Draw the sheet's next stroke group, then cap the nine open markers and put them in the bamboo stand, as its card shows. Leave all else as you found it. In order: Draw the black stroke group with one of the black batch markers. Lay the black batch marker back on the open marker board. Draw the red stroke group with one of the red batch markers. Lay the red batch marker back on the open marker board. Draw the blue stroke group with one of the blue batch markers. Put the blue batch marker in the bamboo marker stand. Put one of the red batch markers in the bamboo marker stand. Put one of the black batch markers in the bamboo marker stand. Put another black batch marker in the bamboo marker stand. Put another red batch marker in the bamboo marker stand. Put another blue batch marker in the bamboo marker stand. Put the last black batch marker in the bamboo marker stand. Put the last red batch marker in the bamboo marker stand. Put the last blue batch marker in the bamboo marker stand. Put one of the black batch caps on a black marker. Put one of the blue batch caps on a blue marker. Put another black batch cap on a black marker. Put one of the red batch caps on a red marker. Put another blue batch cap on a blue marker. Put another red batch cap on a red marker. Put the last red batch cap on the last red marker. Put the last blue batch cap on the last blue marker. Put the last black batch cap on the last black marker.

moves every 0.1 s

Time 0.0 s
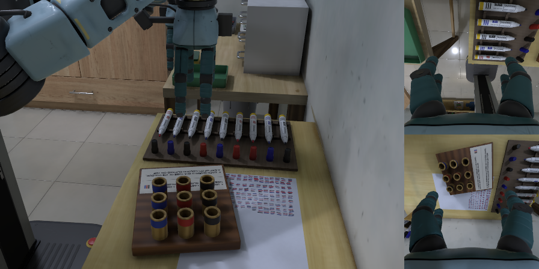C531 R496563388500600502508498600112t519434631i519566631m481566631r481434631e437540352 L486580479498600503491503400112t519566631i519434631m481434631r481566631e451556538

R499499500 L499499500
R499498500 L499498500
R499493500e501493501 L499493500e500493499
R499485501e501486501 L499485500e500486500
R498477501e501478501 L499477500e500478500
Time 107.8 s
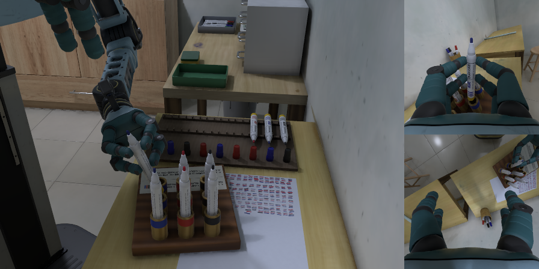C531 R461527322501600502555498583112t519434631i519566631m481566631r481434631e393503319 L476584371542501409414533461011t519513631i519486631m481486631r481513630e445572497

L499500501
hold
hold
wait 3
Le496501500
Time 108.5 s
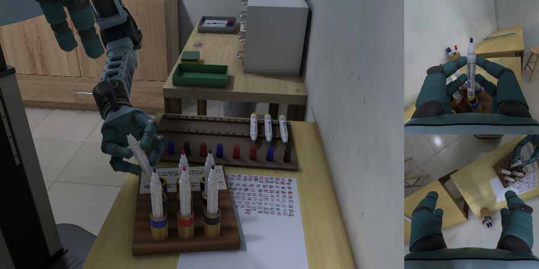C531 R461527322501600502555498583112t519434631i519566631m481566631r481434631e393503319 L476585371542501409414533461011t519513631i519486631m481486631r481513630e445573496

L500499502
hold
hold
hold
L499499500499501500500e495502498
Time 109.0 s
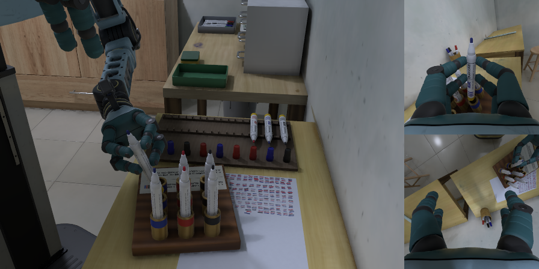C531 R461527322501600502555498583112t519434631i519566631m481566631r481434631e393503319 L476584371542501409414533461011t519513631i519486631m481486631r481513630e444573497

L499499500500504500500e468508495
L500500501501508501500e444512489
L500503503501507500500e443510486
L500506505500504500500e458505487
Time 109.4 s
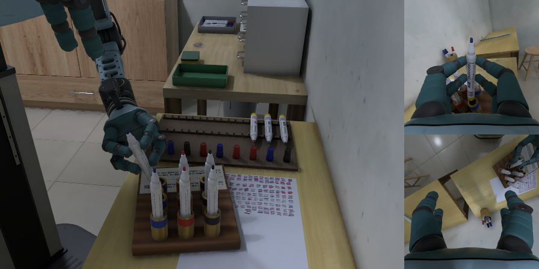C531 R461527322501600502555498583112t519434631i519566631m481566631r481434631e393503319 L476585371536502407411532467011t519513631i519486631m481486631r481513630e431576494

L499506503e473502489
L500505502e482501491
L500505501499499501500e488501492
L500504501499499503500e494501495
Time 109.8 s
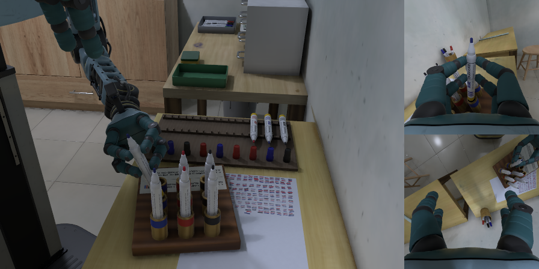C531 R461527322501600502555498583112t519434631i519566631m481566631r481434631e393503319 L476587371535501406411532467011t519513631i519486631m481486631r481513630e423576491

L501503501498500506500e499500497
L503501501498500508500
L505501502497500510500
L506500502497500510500
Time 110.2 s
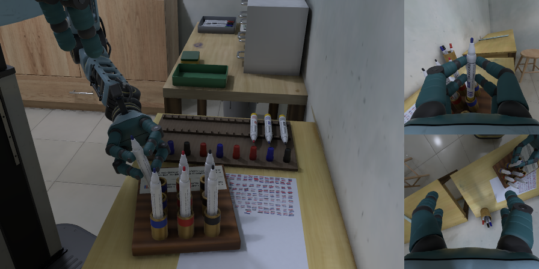C531 R461527322501600502555498583112t519434631i519566631m481566631r481434631e393503319 L477588371535502406409524466011t518513631i519486631m481485631r481513630e424576491

L506501503497500510500
L506502503497500509500
L506503503497500508500e506500500
L505503503497500508500e506500500
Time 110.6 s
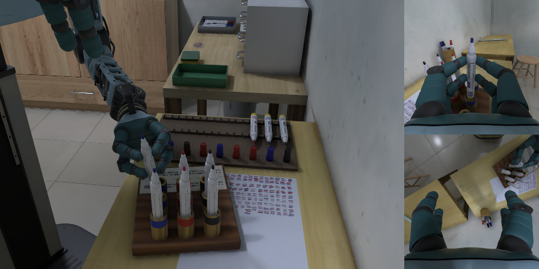C531 R461527322501600502555498583112t519434631i519566631m481566631r481434631e393503319 L479588372535502406407513466011t518513631i519486631m481485631r481513630e426576491

L505504502497500507500e506500500
L503505502498500506500e503501498
L502506501499500504500e500501497
L502506501499500503500e498501496
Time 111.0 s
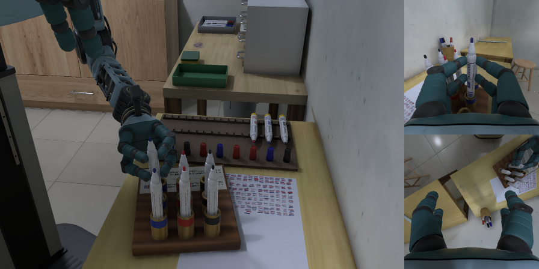C531 R461527322501600502555498583112t519434631i519566631m481566631r481434631e393503319 L481590373534503406406505466011t518513631i519486631m481485631r481513630e427576491

L502506501499500503500e497501495
L501506501499500503500t500490496i500518491m500516493e497501495
L501507501e496501494
L500508501e496501494
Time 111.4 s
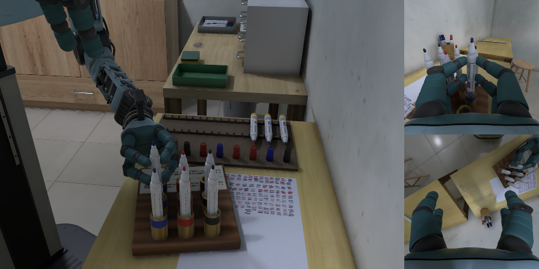C531 R461527322501600502555498583112t519434631i519566631m481566631r481434631e393503319 L481593373534503406406502466011t518513631i519486631m481486631r481513630e426577490

L500507500e495500494
L500507500e496500494
L500507500e496500494
L500507501e496501494
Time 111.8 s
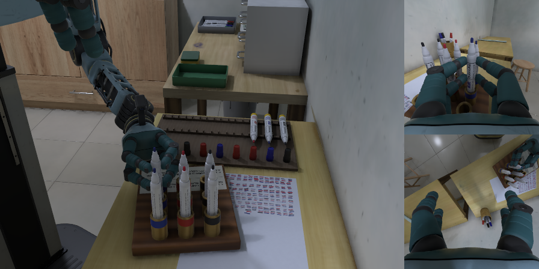C531 R461527322501600502555498583112t519434631i519566631m481566631r481434631e393503319 L482595373534503406406502466011t518513631i519486631m481486630r481513630e424577488

L500508501e496501494
L500507501e496501494
L500505500e498500495
Le499500497
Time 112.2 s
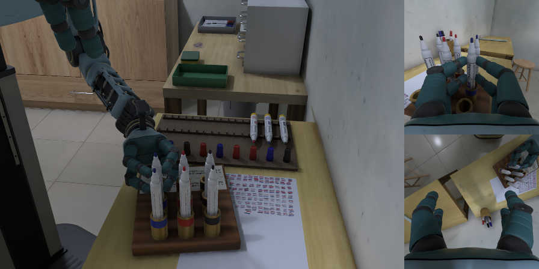C531 R461527322501600502555498583112t519434631i519566631m481566631r481434631e393503319 L482598373534503406406502466011t518513631i519486631m481486630r481513630e422577486

hold
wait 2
L500500500t500494498i500510496m500509497r500492497
L499499500t500499500i500501500m500501500r500499500
Lt500502500i500498500m500498500r500502500
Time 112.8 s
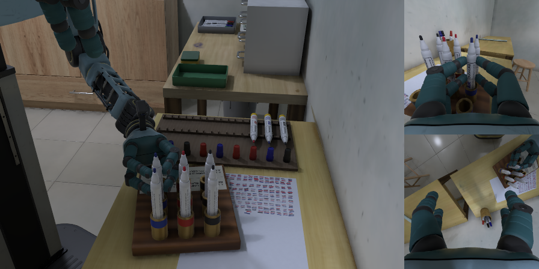C531 R461527322501600502555498583112t519434631i519566631m481566631r481434631e393503319 L482598373534503406406502466012t519513631i519485631m481485631r481513631e423577486

L499499502500499500500t500504500i500496500m500496500r500504500
L496497509502493501500t500504500m500496500r500504500
L495493518505487502500t500503500i500497500
L497487531511482503500t500503500m500499500r500502500
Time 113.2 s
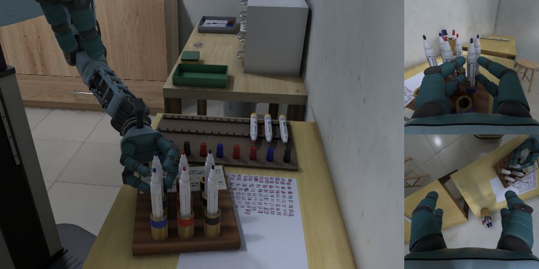C531 R461527322501600502555498583112t519434631i519566631m481566631r481434631e393503319 L481597375540506409408502460020t519518631i519482631m481481631r481517631e420576489

L504483541516482504500r500502500e542487558
L519484545522489506500e588474563
L534490544527497508500e611457552
L544496543531504509500e615441540
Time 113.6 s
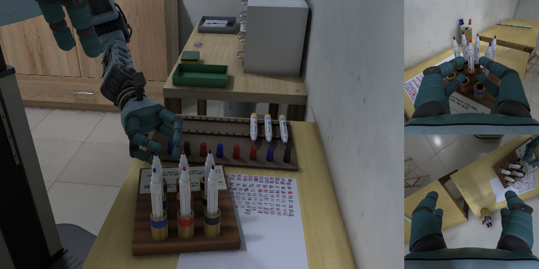C531 R461527322501600502555498583112t519434631i519566631m481566631r481434631e393503319 L486592388552527419415507448023t519520631i519481631m481481631r481519631e441569508

L549498544533506509500e601429529
L551497546534508508500e581425521
L553497548533508508500e561427515
L554497549533509508500e544437508
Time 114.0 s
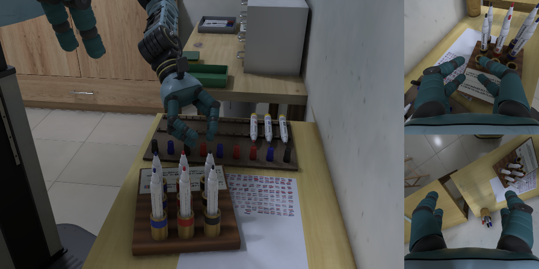C531 R461527322501600502555498583112t519434631i519566631m481566631r481434631e392503319 L502593403542560432410517459023t519520631i519480631m481481631r481519631e471546517

L555498548532509508500
L555499547531510507500
L554500546530512507500
L555504546530513507500
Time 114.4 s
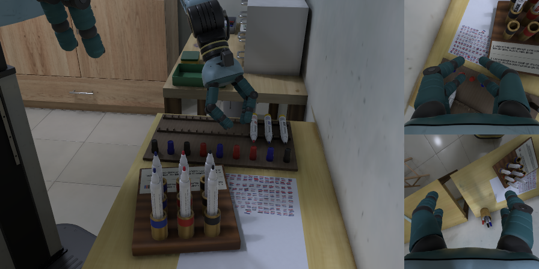C531 R461527322501600502555498583112t519434631i519566631m481566631r481434631e392503319 L521594420530584455405521476023t519520631i519480631m481481631r481519631e479533517

L557508545530514506500
L559512544529514506500
L559514543528515505500
L552519537525513504500
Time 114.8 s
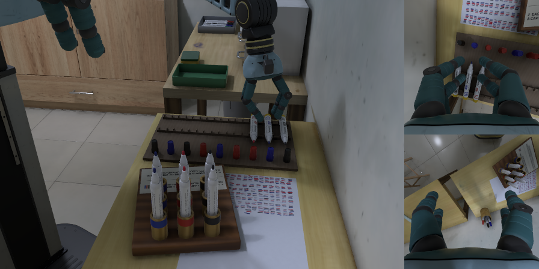C531 R461527322501600502555498583112t519434631i519566631m481566631r481434631e392503319 L540598436518597482402518499023t519520631i519480631m481481631r481519631e485533507

L541524530521511503500
L525527521514508501500
L513525513508505500500
L505517507504502499500
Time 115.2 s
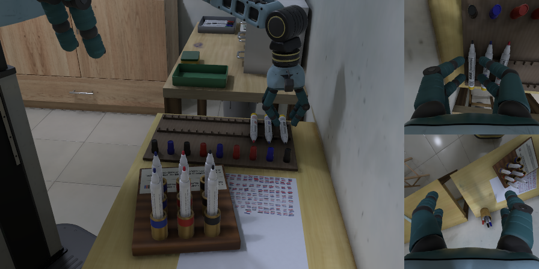C531 R461527322501600502555498583112t519434631i519566631m481566631r481434631e392503319 L551607445513599499402513513023t519520631i519480631m481481631r481519631e488535496

hold
L500502501
hold
hold
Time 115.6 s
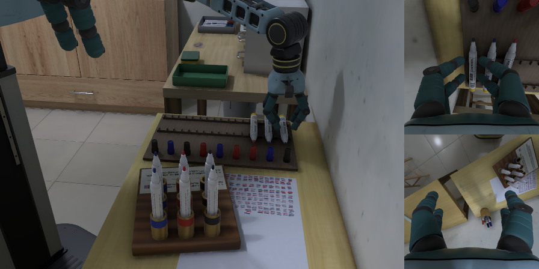C531 R461527322501600502555498583112t519434631i519566631m481566631r481434631e392503319 L551609446513599500402513514023t519520631i519480631m481481631r481519631e488536495

hold
L499506501
L499513502
L499518503
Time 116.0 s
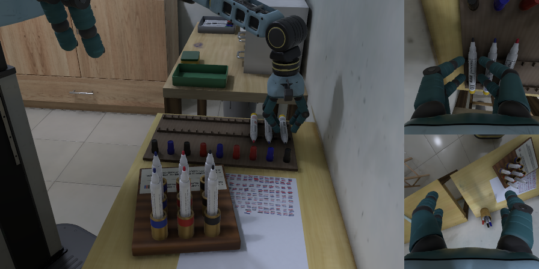C531 R461527322501600502555498583112t519434631i519566631m481566631r481434631e392503319 L551612446513599500402513514023t519520631i519480631m481481631r481519631e488537494

L500518502
L499512502
hold
hold
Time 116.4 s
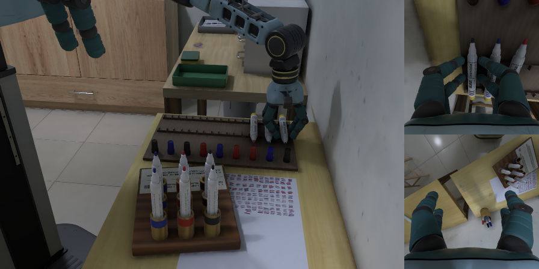C531 R461527322501600502555498583112t519434631i519566631m481566631r481434631e392503319 L551616447513599500402513514022t519519631i519480631m481481631r481519631e487538493

hold
Lr500501501
Lt500495500i500506500m500504500r500496501
L499501501
L499502501t500495500i500506500m500504500r500495500
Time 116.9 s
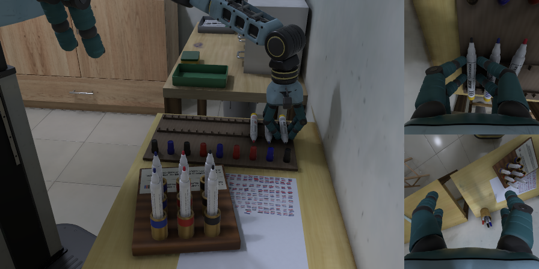C531 R461527322501600502555498583112t519434631i519566631m481566631r481434631e392503319 L551616447513599500402513514014t519515631i519484632m481484631r481516631e487538493

Lt500495500i500506500m500504500r500494500
Lt500500499i500501500m500504501r500499500
Lt500497498i500507497m500505498r500495498
L499498500t500493497i500513494m500511496r500489495
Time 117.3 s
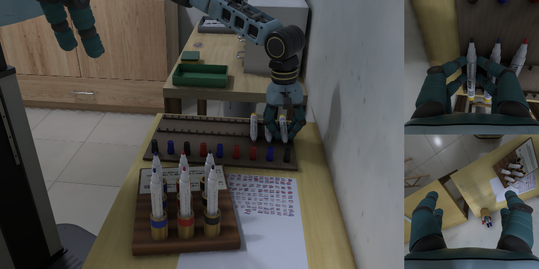C531 R461527322501600502555498583112t519434631i519566631m481566631r481434631e392503319 L551617447514599500402513514013t519515631i519486632m481485631r481514631e487539493

L499488499t500488495i500518491m500516492r500483492
L498474498499500500500t500489496i500517493e504488508
L495459495496498500500
L491452492491496500500m500514494
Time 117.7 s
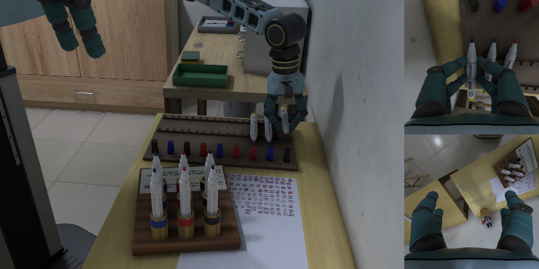C531 R461527322501600502555498583112t519434631i519566631m481566631r481434631e392503319 L551608446514599498402514512011t519514630i519486631m481486630r481513631e488536496

L483454487483494501500
L477461482476492502500
L472469477471491503500
L470474474469490503500
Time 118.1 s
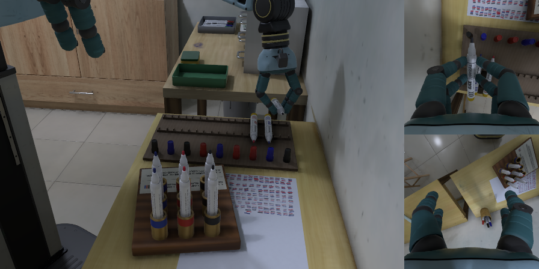C531 R461527322501600502555498583112t519434631i519566631m481566631r481434631e392503319 L543595439514595473401514500011t519514630i519486631m481486630r481513631e485532508

L469478472468489503500
L469481472468489503500
L469483473467489503500
L468484473467490503500
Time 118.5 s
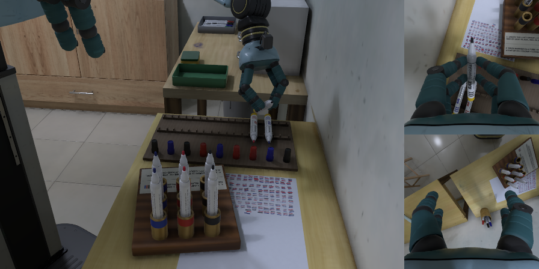C531 R461527322501600502555498583112t519434631i519566631m481566631r481434631e392503319 L534589429517580443402509483011t519514630i519486631m481486630r481513631e479530519

L466485472467490503500
L464486470468489503500
L463487469468489503500
L463488468467489502500
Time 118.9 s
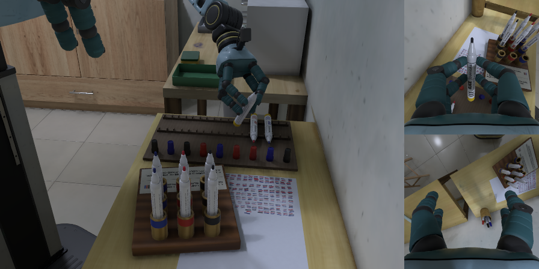C531 R461527322501600502555498583112t519434631i519566631m481566631r481434631e393503319 L522584418524556420405497470011t519514630i519486631m481486630r481513631e474529525

L463489466467490502500
L463491464468490502500
L464493463468489502500
L468496465469488502500e405607461
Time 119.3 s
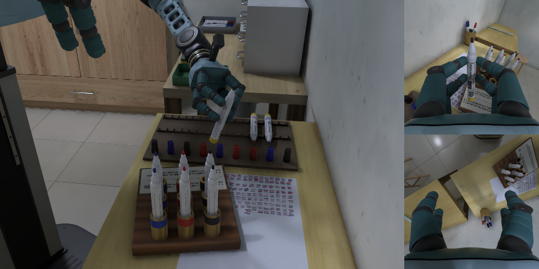C531 R461527322501600502555498583112t519434631i519566631m481566631r481434631e393503319 L510581404531524408408482464011t519514630i519486631m481486630r481513631e464546524

L479503465474488502500e400595439
L489509463479490502500e417570426
L498511463487493501500
L504511469493496501500
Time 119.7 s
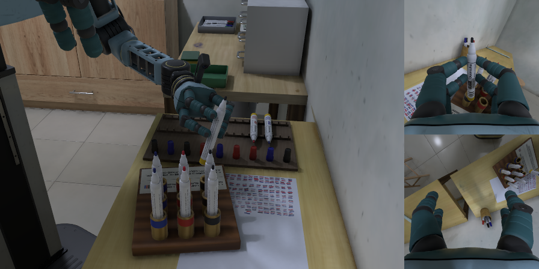C531 R461527322501600502555498583112t519434631i519566631m481566631r481434631e393503319 L507583392541504409413472460011t519514630i519486631m481486630r481513631e437572503

L505506482
hold
L499500499
hold
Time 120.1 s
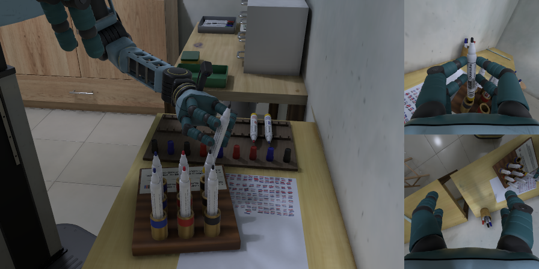C531 R461527322501600502555498583112t519434631i519566631m481566631r481434631e393503319 L508584389541503409413471460011t519514630i519486631m481486630r481513631e435574497

hold
hold
L500501500
L500503500
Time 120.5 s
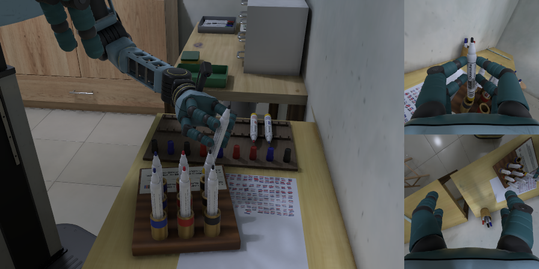C531 R461527322501600502555498583112t519434631i519566631m481566631r481434631e393503319 L508585389541503409413471460011t519514630i519486631m481486630r481513631e436574497

L499505499500500501500
L499506499
L499506499500501501500
L500506501500501500500
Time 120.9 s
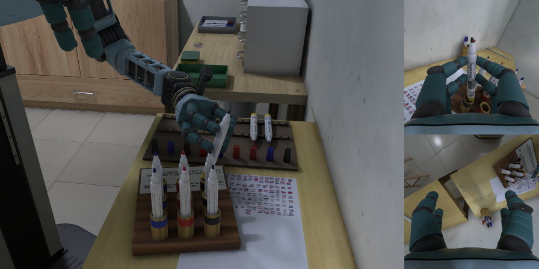C531 R461527322501600502555498583112t519434631i519566631m481566631r481434631e392503319 L508587388541503409413470460011t519514630i519486631m481486630r481513631e435575495

L500505501501500498500
L499504500502500495500
L497501499503500492500
L495500498504500491500
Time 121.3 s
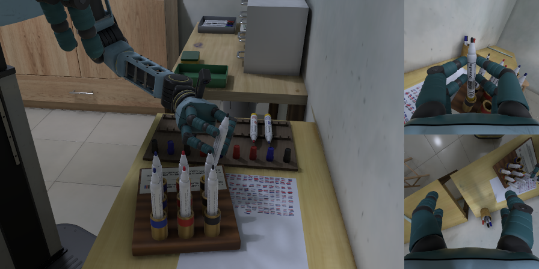C531 R461527322501600502555498583112t519434631i519566631m481566631r481434631e393503319 L507588388541503409412476460011t519513630i519486631m481486630r481513631e433575493

L493500498504500490500
L493501498504500491500
L493502498504500491500
L493503498503500492500
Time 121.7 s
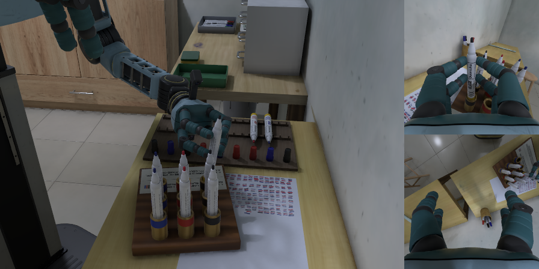C531 R461527322501600502555498583112t519434631i519566631m481566631r481434631e393503319 L505588387541503409410488459011t519513630i519486631m481486630r481513631e432576493

L494503498503500492500
L494504498503500493500
L495504499502500494500
L496505500502500496500
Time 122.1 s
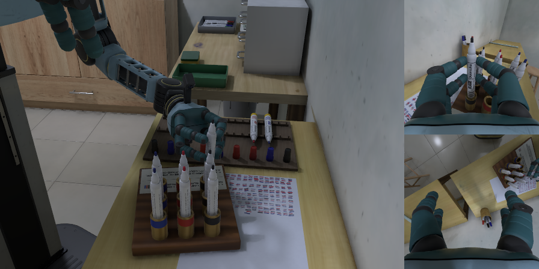C531 R461527322501600502555498583112t519434631i519566631m481566631r481434631e393503319 L504590386542503409409496458011t519513630i519486631m481486630r481513631e429576491

L497506500501500496500t500491497i500517492m500515493r500485494
L497506500501500497500
L497507500501500497500
L498507501
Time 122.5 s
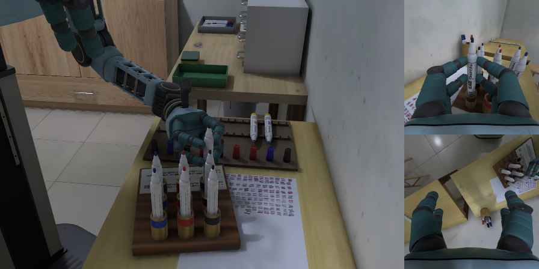C531 R461527322501600502555498583112t519434631i519566631m481566631r481434631e393503319 L503592386542503409409500458011t519514631i519487631m481486630r481514631e427577489

L499507501
L500507501
L500507501
L500507501
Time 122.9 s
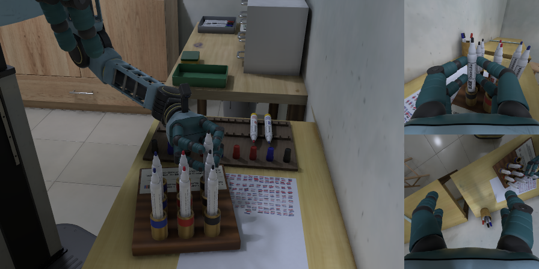C531 R461527322501600502555498583112t519434631i519566631m481566631r481434631e393503319 L503595386542502409409501458011t519514631i519487631m481487630r481514631e426577487

L500507501
L499507500
L499507500
hold
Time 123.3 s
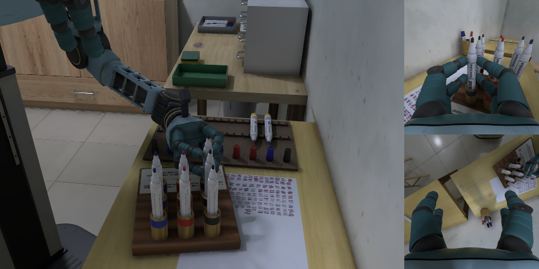C531 R461527322501600502555498583112t519434631i519566631m481566631r481434631e393503319 L503597386542503409409501458011t519514631i519487631m481487630r481514631e425577485

L500503501
hold
hold
L500500500i500514495m500513495r500485494
L500499500t500496499i500506498m500506498r500493498
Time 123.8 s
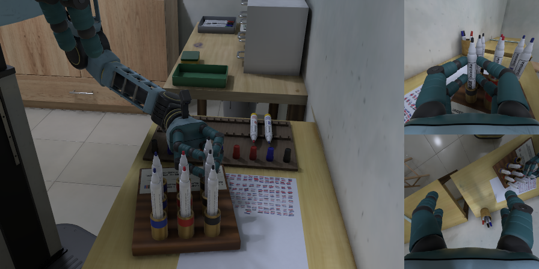C531 R461527322501600502555498583112t519434631i519566631m481566631r481434631e393503319 L503598386542502409409501458011t519514631i519487631m481486630r481514631e425577484

Lt500501500i500499500m500499500r500501500
L499498502t500503500i500498500m500497500r500503500
L495496510t500504500i500496500m500496500r500504500
L492493520501500500500
